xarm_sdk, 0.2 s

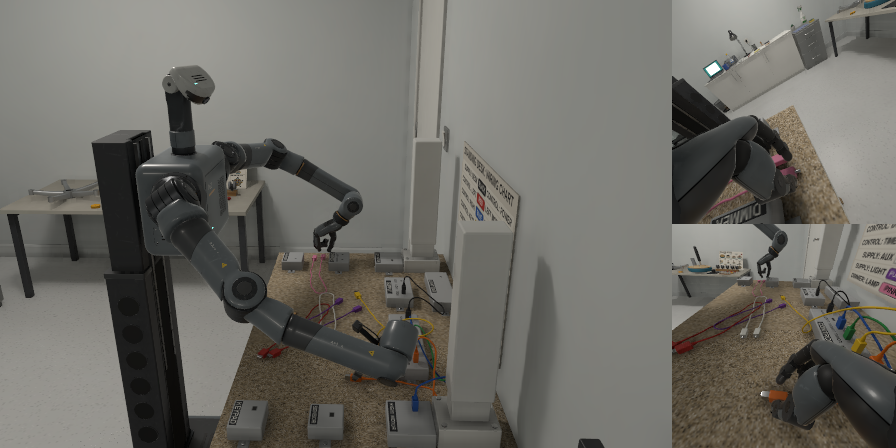R 519 -286 29, -53 9 -85, 31 95 -9, 11, tips 16 27 123, 25 65 125, 6 44 75, -13 40 66. L 397 482 36, -2 13 -99, 99 12 0, 9, tips 17 -29 123, 25 -64 125, 6 -44 75, -13 -40 66. Base. Camera 497 -1399 808, -3 94 -34, 100 3 0
right.set_servo_cartesian([519.5, -285.9, 29.1, -173.6, -31.7, 158.5])
right.set_gripper_position(95)
right.move_thumb(16.3, 27.3, 123.1)
right.move_index(25.2, 65.2, 124.9)
right.move_middle(5.6, 43.8, 74.8)
right.move_ring(-13.1, 39.9, 66.2)
left.set_servo_cartesian([396.5, 482.0, 36.4, -180.0, -7.3, 96.9])
left.set_gripper_position(78)
left.move_thumb(16.6, -28.7, 123.4)
left.move_index(25.1, -64.4, 125.0)
left.move_middle(5.6, -43.8, 74.8)
left.move_ring(-13.1, -40.5, 66.3)
base.move(0.0, 0.0, 0.0)

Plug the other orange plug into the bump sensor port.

right.set_servo_cartesian([520.1, -286.3, 22.0, -173.6, -31.6, 158.4])
right.set_gripper_position(98)
right.move_thumb(16.3, 27.2, 123.1)
right.move_index(25.0, 65.8, 125.0)
right.move_middle(5.6, 43.8, 75.0)
right.move_ring(-13.2, 40.6, 65.5)
left.set_servo_cartesian([396.5, 482.1, 36.4, -179.9, -7.3, 96.9])
left.set_gripper_position(81)
left.move_thumb(16.7, -28.8, 123.4)
left.move_index(25.7, -64.8, 124.3)
left.move_middle(5.6, -43.7, 74.3)
left.move_ring(-13.2, -40.5, 66.4)
